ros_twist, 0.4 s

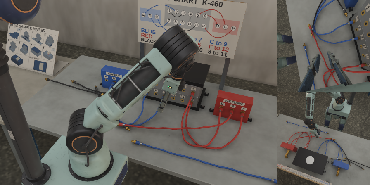R 466 -116 1007, -1 26 -97, 100 3 0, 31. Base. Camera -427 -351 1782, 74 29 -61, 37 -93 0

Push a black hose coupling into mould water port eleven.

twist: {linear: {x: -0.060, y: 0.111, z: -0.144}, angular: {x: 0.01, y: 0.00, z: 0.48}}
gripper: {position: 0.031}
cmd_vel: {linear: {x: 0.000, y: 0.000}, angular: {z: 0.000}}
